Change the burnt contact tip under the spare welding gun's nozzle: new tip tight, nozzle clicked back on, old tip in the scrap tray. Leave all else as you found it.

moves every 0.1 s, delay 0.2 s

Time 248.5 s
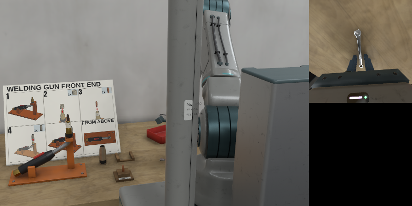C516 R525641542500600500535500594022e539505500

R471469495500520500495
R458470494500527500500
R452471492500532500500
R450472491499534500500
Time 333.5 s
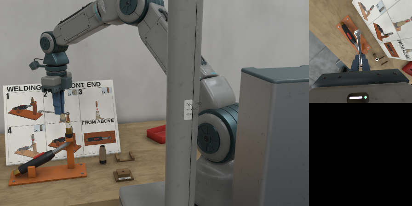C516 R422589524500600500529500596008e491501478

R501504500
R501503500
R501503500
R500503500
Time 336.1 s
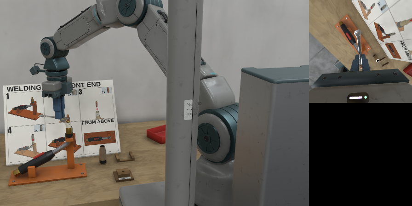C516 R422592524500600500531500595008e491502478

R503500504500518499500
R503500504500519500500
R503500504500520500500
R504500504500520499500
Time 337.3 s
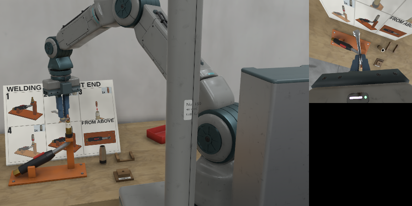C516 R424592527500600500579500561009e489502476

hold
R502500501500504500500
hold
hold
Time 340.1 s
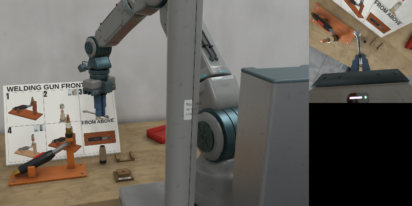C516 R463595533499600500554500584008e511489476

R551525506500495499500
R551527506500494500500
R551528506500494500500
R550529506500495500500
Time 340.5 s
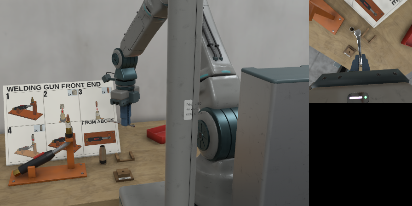C516 R484606537500600500547500588008e519489480

R548530506500495500500
R548531506500495500500
R548532506500495500500
R547532506500495500500
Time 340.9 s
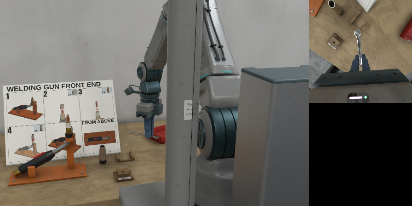C516 R504619540500600500541500591008e527493486

R546532506501495500500
R541532505501496500500
R534532504500496499500
R520528503
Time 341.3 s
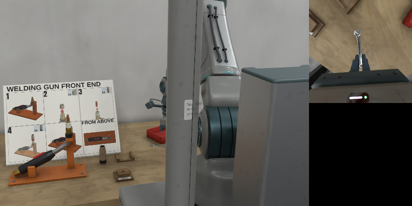C516 R520630543499600500535500594008e537499495

R509522501
R502514500
R500508500
R499504500
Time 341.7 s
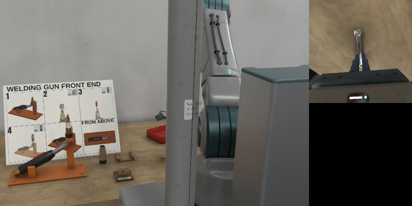C516 R526640544500600500533500594008e538506500

R500502500
hold
R500500500
hold
hold
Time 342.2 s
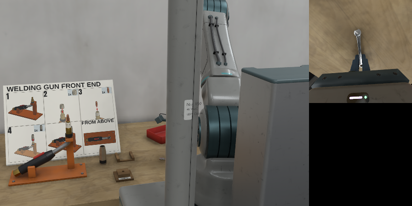C516 R525641544500600500533500594008e538506501

R500500500500500501515
R500500500500500501514
hold
hold
hold
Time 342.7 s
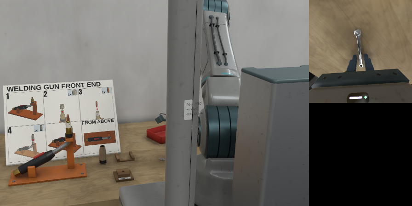C516 R525641544500600500533500594022e539506501

hold
R499489500
R496478500500499500500
R485474499501498500500
R472477499500496500524
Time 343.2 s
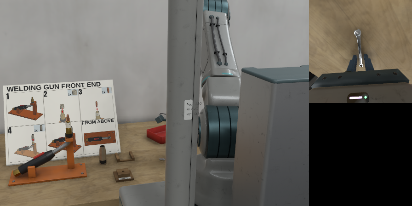C516 R525639544500600500533500594022e539504499

R457481500500494499500
R449483501500493499500
R445485500500492500500
R445485500500492500500
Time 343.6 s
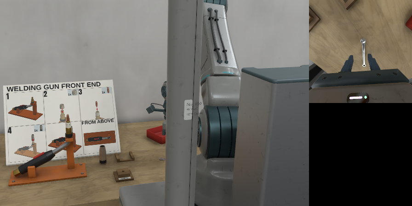C516 R512629543500600500527500596046e531499494

R446485500500492500500
R445485500500493500500
R445485500500493501500
R446485500500492501500
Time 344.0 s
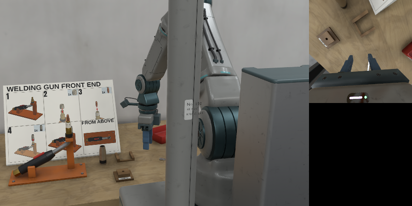C516 R487622542500600500515500599046e520499492

R446485500500492500500
R448486500500493500500
R454491500500494500500
R464497500500495500500
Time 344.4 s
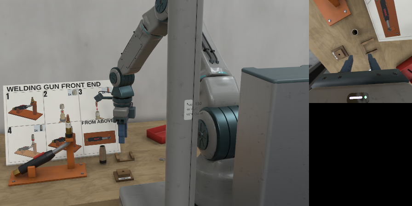C516 R464616541500600500504500600046e511501491

R478507500500497500500
R489515500500498501500
R497514501
R500509501
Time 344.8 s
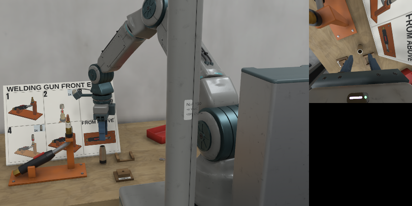C516 R454617540500600500499500600046e505506492

hold
R501502500
hold
R500501500
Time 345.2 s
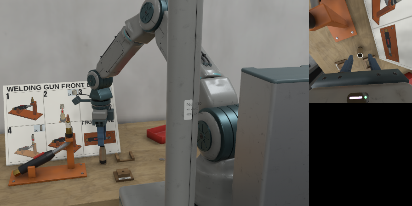C516 R454621540500600500499500600046e504507493

hold
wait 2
R500508499
R500517499
R500525499
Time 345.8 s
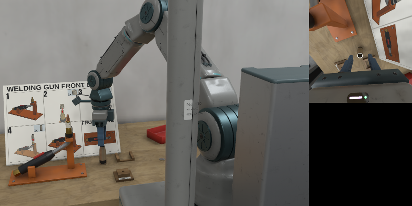C516 R454622540499600500499500600046e504508493

R500525499
R500523499
R500518500
R500511500
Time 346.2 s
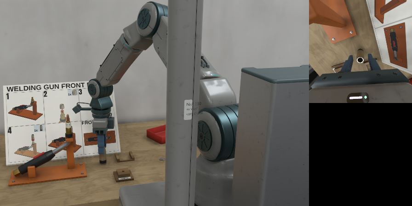C516 R454631540500600500499500600046e502513496

hold
hold
R500500500500500500460
R500500501500500500460
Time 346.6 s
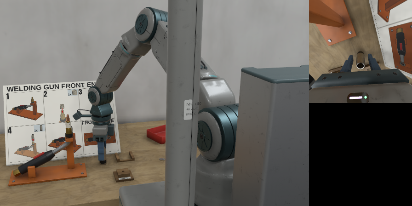C516 R454635540500600500499500600046e501515497

R500500500500500500475
hold
hold
hold
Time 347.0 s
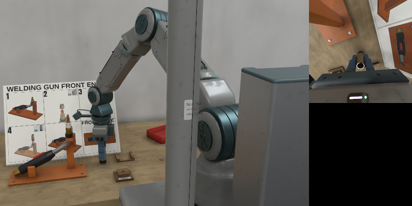C516 R454635540500600500499500600024e501515497

R500491500
R501482500
R501470500
R500462500
R498453499
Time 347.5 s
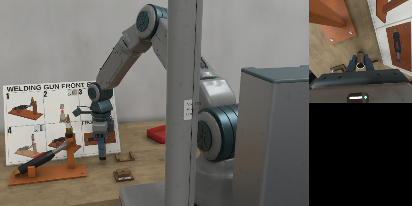C516 R454628540500600500499500600024e503511495

R497448498
R494446495
R489447492
R481450488
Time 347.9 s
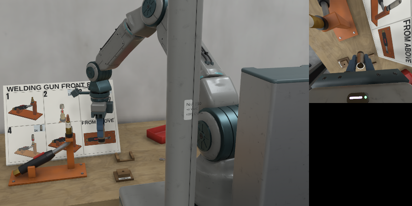C516 R452605539499600500499500600024e507501488

R476453484
R471457481
R469461478
R468464478
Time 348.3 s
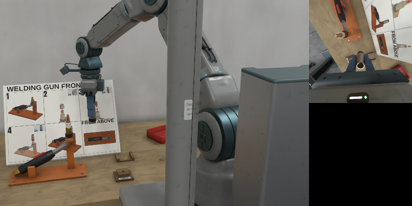C516 R444588533500600500499500600024e506494480

R470468480
R476477484
R482488489
R489502493
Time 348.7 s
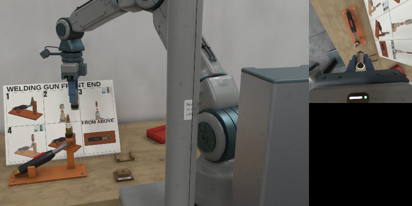C516 R431575523500600500499500600024e502493475

R495511497
R499513499
R500508500
R500504500
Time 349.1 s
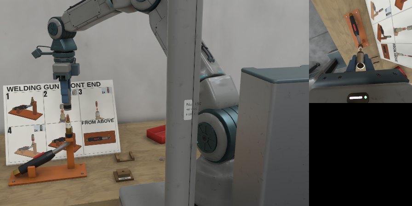C516 R429578522500600500499500600024e500494475

hold
hold
hold
hold
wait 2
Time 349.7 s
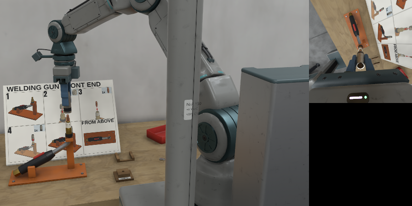C516 R429579522500600500499500600024e499494475

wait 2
R500506500
R500512500
R500518500
R500518500
R500517500
R500515500
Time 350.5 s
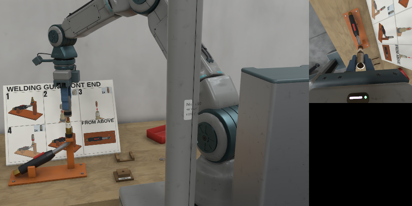C516 R429585522500600500499500600024e498496477

R500513500
R500511500
R500509500
R500507500
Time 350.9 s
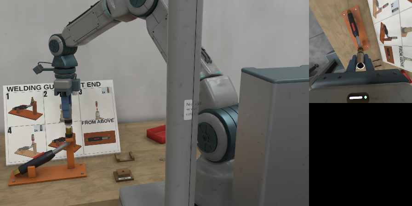C516 R429591522500600500499500600024e497497478

R500504500
hold
hold
hold
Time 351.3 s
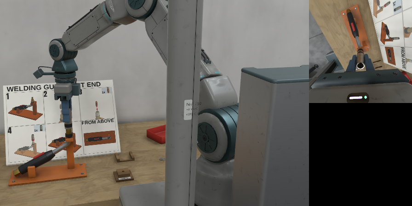C516 R429593522500600500499500600024e497498478

R501505500
R501510500
R500512500
R500512500
R500510500
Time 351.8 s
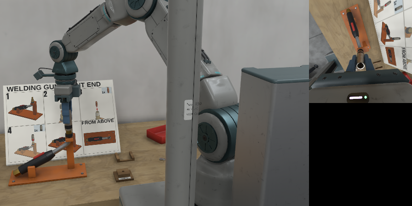C516 R429596522499600500499500600024e496499479

R500511500
R500511500
hold
hold
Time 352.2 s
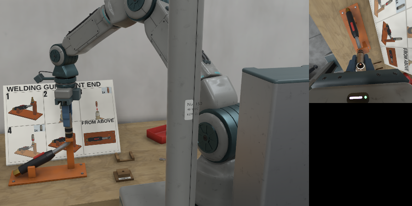C516 R429598522499600500499500600024e496500480

R501504500
R501502500
R501500500
R501498500
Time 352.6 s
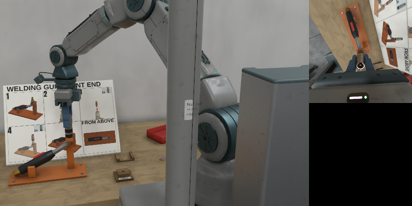C516 R429598522499600500499500600024e496499479

hold
hold
hold
R500499500500500499522
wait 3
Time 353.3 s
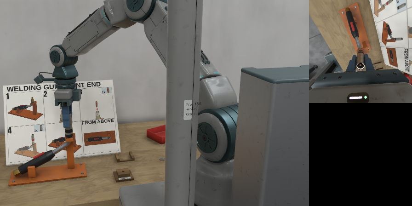C516 R429598522500600500499500600046e495500479

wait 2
R501490500
R501478500
R501464499
R503458496
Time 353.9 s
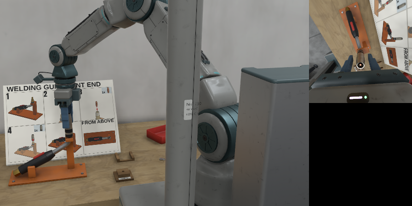C516 R429595522500600500499500600046e496498478

R511459489
R521465481
R530470473
R532472470
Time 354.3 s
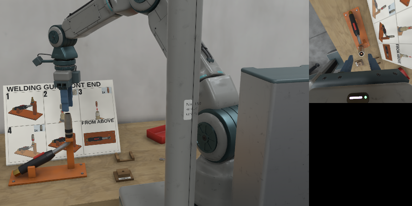C516 R433578518500600500499500600046e503490472

R531474470
R527477474
R520484481
R513490488
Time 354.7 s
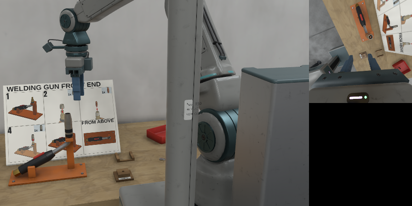C516 R445568508500600501499499600046e515479459

R506495495
R502498499
hold
hold
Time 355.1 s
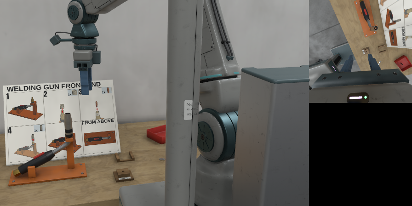C516 R450564504500600500499500600046e518477455

hold
hold
hold
hold
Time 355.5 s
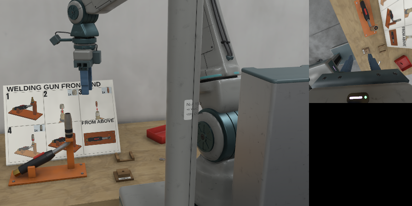C516 R450564504500600500499500600046e518477455

hold
hold
hold
hold
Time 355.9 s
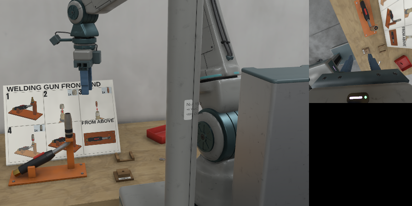C516 R450564504500600500499500600046e518477455

done
